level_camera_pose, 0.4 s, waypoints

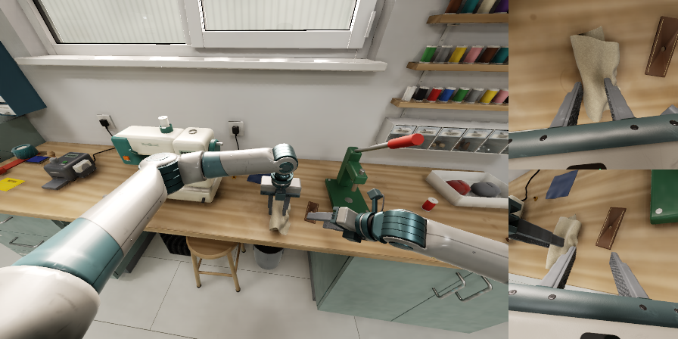R 226 520 386, -38 70 60, 84 53 -9, 64. L 88 544 447, 1 100 9, 99 0 -11, 41. Base. Camera 588, 0 61 80, 100 0 0
R557630346462570560584553491064 L522636362501600509599500489041 B500500500

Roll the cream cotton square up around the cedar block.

R557630346462570561584553491064 L531635365500600501599500489038
